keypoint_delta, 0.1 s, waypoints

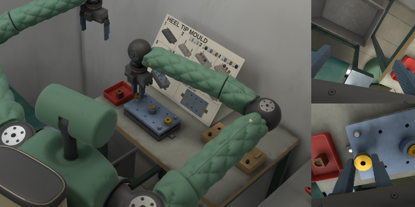R 0 1198 1406, 0 100 0, 69 0 -72, 29. L -194 1100 1683, 0 100 0, 84 0 -54, 110. Camera 1283, 4 66 75, 100 -6 0

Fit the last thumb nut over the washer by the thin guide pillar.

R501502500504500494492500508 L501500500498500499499500500
